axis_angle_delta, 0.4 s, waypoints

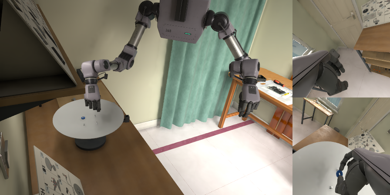R 596 -285 194, -1 1 -100, 82 57 0, 6, tips 16 30 108, 22 58 109, 5 44 67, -12 41 60, -27 39 54. L 461 419 307, 0 0 -100, -98 -20 0, 23, tips 15 -28 124, 22 -66 125, 5 -66 125, -11 -40 66, -27 -38 60. Base. Camera 1452 218 857, -83 -23 -50, -32 94 9

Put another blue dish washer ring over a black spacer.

right position: 4.2 1.2 -3.5; rotation: -0.18 -0.10 -0.98 4.0; gripper: 0.2; thumb: 0.0 0.3 -0.1; index: 0.0 -0.2 -0.1; middle: 0.0 0.0 0.1; ring: 0.0 0.0 0.0; little: 0.0 0.0 0.0
left position: 0.0 0.0 0.0; rotation: -0.97 0.11 -0.19 0.1; thumb: 0.0 0.0 0.0; index: 0.0 0.0 0.0; middle: 0.0 0.0 0.0; ring: 0.0 0.0 0.0; little: 0.0 0.0 0.0
base: 0.0 0.0 0.0
